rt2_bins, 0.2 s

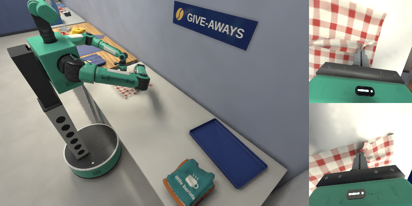R 540 -149 30, -31 4 -95, -95 6 31, 2. L 555 132 29, -31 0 -95, 6 100 -2, 2. Base. Camera -102 -1144 950, 48 55 -69, 75 -66 0

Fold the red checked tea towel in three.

0 129 130 126 127 123 129 255 128 125 126 127 123 128 255 128 128 128
